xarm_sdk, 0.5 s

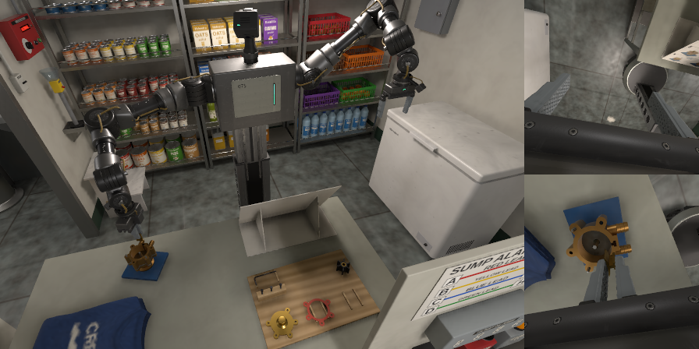R 444 -582 175, 0 0 -100, -93 36 0, 12. L 373 515 481, 0 0 -100, 0 -100 0, 110. Base. Camera 1253 -267 1023, -75 18 -63, 26 96 -4
right.set_servo_cartesian([444.0, -581.6, 174.6, -180.0, 0.1, -110.8])
right.set_gripper_position(93)
left.set_servo_cartesian([373.2, 515.3, 481.1, -179.9, 0.2, 0.0])
left.set_gripper_position(850)
base.move(0.0, 0.0, 0.0)

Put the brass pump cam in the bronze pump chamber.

right.set_servo_cartesian([444.9, -579.7, 175.8, -179.9, 0.0, -110.8])
right.set_gripper_position(4)
left.set_servo_cartesian([370.3, 517.6, 481.1, -180.0, 0.0, 0.0])
base.move(3.2, 0.0, -1.5)
